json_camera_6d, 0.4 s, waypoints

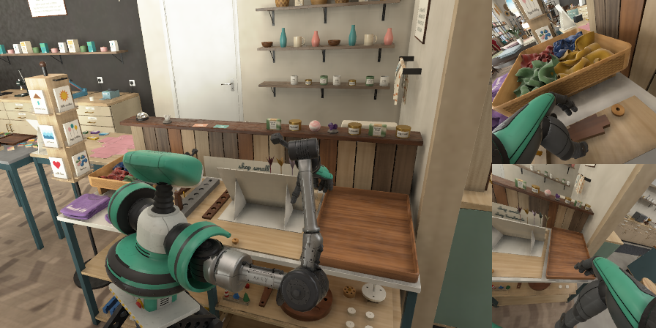R 179 84 1009, -13 82 56, 72 -31 62, 96, tips 15 -12 123, 21 106 124, 4 106 125, -13 107 122, -28 104 102. L -360 105 1961, 18 75 63, 94 7 -35, 60, tips 15 -9 125, 24 -84 126, 6 -85 125, -10 -40 66, -21 -39 60. Base. Camera 924, -5 -92 -40
{"right": {"position": [0.179, 0.084, 1.009], "rotation": [-0.684, -0.484, 0.546, 0.717, -0.310, 0.624], "gripper": 0.096, "thumb": [0.015, -0.012, 0.123], "index": [0.021, 0.106, 0.124], "middle": [0.004, 0.106, 0.125], "ring": [-0.013, 0.107, 0.122], "little": [-0.028, 0.104, 0.102]}, "left": {"position": [-0.360, 0.105, 1.961], "rotation": [0.304, -0.653, 0.693, 0.936, 0.070, -0.345], "gripper": 0.060, "thumb": [0.015, -0.009, 0.125], "index": [0.024, -0.084, 0.126], "middle": [0.006, -0.085, 0.125], "ring": [-0.010, -0.040, 0.066], "little": [-0.021, -0.039, 0.060]}, "base": [0.000, 0.000, 0.000]}

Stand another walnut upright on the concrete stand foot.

{"right": {"position": [0.179, 0.084, 1.009], "rotation": [-0.684, -0.483, 0.546, 0.717, -0.310, 0.624], "gripper": 0.096, "thumb": [0.015, -0.012, 0.123], "index": [0.021, 0.106, 0.124], "middle": [0.004, 0.106, 0.125], "ring": [-0.013, 0.107, 0.122], "little": [-0.028, 0.104, 0.102]}, "left": {"position": [-0.360, 0.140, 1.978], "rotation": [0.305, -0.653, 0.693, 0.936, 0.072, -0.344], "gripper": 0.060, "thumb": [0.015, -0.009, 0.125], "index": [0.023, -0.084, 0.126], "middle": [0.006, -0.085, 0.125], "ring": [-0.010, -0.041, 0.066], "little": [-0.021, -0.039, 0.060]}, "base": [0.000, 0.000, 0.000]}
